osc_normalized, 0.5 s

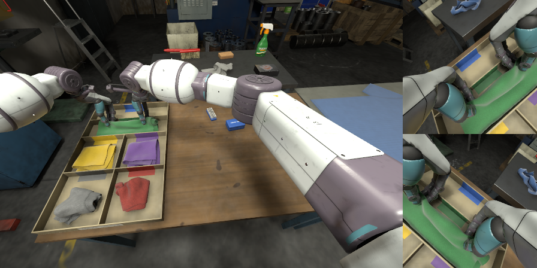R 779 230 857, -38 0 -93, 91 17 -37, 7, tips 22 45 154, 30 72 155, 6 72 155. L 780 403 860, -38 0 -93, -91 17 37, 6, tips 23 -45 153, 30 -73 155, 6 -71 154. Base. Head -6 50. Camera 205 -7 1408, 63 -6 -77, -10 -100 0

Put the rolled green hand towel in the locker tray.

[-0.016, 0.008, 0.064, -0.006, -0.237, 0.007, 0.72, -0.008, -0.100, 0.016, 0.002, 0.075, 0.012, -0.001, 0.062, 0.004, -0.006, 0.009, 0.055, -0.008, -0.236, -0.001, 0.75, -0.007, 0.094, 0.010, -0.004, -0.065, 0.007, -0.003, -0.046, 0.005, 0.000, 0.000, 0.000, 0.000, 0.000]
